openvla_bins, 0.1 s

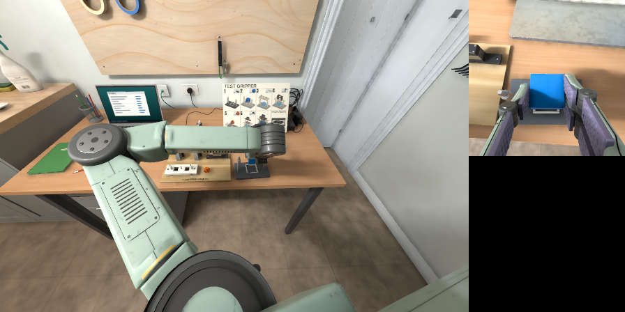R 78 -4 628, -5 13 99, 100 -7 6, 39. Base. Camera 553, 0 -71 -71

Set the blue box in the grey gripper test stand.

128 133 133 128 128 128 71 128 128 128
